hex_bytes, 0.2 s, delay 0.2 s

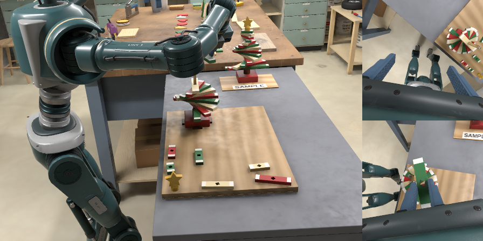R 58 419 1267, -23 82 53, 92 1 39, 23. L -125 278 1481, 0 100 0, 44 0 -90, 110. Base. Camera 708, -3 47 88, 100 7 0

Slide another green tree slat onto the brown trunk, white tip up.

86573987D800800800E16800800800800800800000800800800
